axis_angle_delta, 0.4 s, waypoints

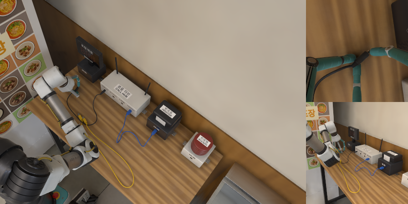R 552 91 15, 37 5 -93, 59 -78 19, 21, tips 0 -9 200, 29 17 199, -7 4 199. Base. Camera -18 -569 1335, 48 18 -86, 49 -86 10

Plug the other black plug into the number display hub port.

position: -0.2 0.0 0.0; rotation: 0.18 -0.98 -0.04 6.3; gripper: 2.1; thumb: 0.0 0.0 0.1; index: 0.0 0.0 0.0; middle: 0.0 0.1 0.0
